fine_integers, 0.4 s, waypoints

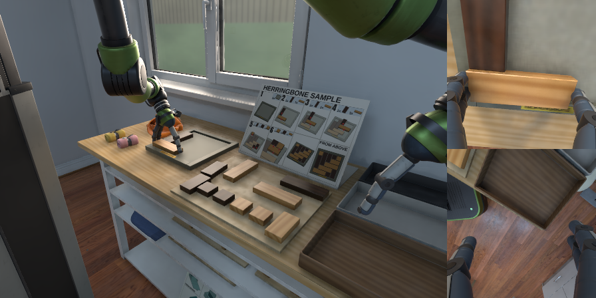R 658 -69 1009, 0 0 -100, 100 0 0, 126, tips 0 -75 146, 12 74 147, -12 74 147. L 86 582 819, -2 1 -100, 79 -62 -2, 126, tips 0 79 143, 12 -78 144, -12 -78 145. Base. Camera 384 -430 1269, -6 91 -42, 100 6 -1
65839,-6916,100861,-22204,-22209,56,12610,0,-7484,14559,1151,7362,14674,-1152,7362,14674,8636,58222,81886,-28089,-13669,183,12610,0,7856,14320,1151,-7834,14438,-1152,-7844,14454,0,0,0

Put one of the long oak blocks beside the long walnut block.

65880,-6874,100839,-22207,-22210,27,12610,0,-7483,14560,1152,7360,14675,-1151,7360,14675,8636,58222,81486,-28003,-13778,332,12509,0,6182,14916,1151,-6599,14924,-1152,-6598,14932,-1,-5,-4
